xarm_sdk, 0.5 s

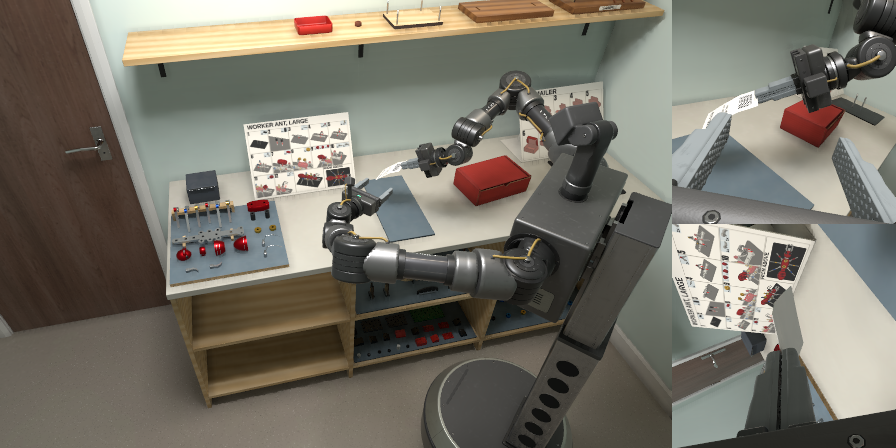R 618 -196 1031, 86 13 -50, -49 -7 -87, 0. L 590 37 1089, -1 -100 -5, -100 1 1, 80. Base. Camera -45 1121 2037, 44 -60 -66, -81 -59 0
right.set_servo_cartesian([618.0, -195.6, 1031.2, -119.8, -0.1, -81.4])
right.set_gripper_position(1)
left.set_servo_cartesian([590.0, 37.1, 1088.8, 174.1, -86.8, -84.8])
left.set_gripper_position(617)
base.move(0.0, 0.0, 0.0)

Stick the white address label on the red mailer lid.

right.set_servo_cartesian([617.7, -195.3, 1031.6, -119.8, -0.1, -81.5])
right.set_gripper_position(2)
left.set_servo_cartesian([590.2, 37.4, 1088.6, 174.5, -86.9, -85.2])
base.move(0.3, 0.0, -17.0)
